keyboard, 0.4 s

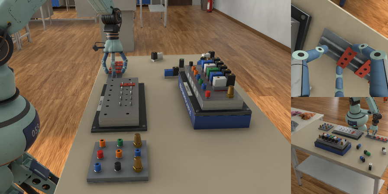R -157 444 1187, 1 98 -21, -3 21 98, 65, tips 0 -39 146, 37 20 147, -36 20 147. Base. Camera 1294, -1 44 90, 100 2 0

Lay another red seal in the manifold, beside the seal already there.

> d11 r46 s35 x17 thumb 0 2 0 index -1 0 0 middle 1 0 0
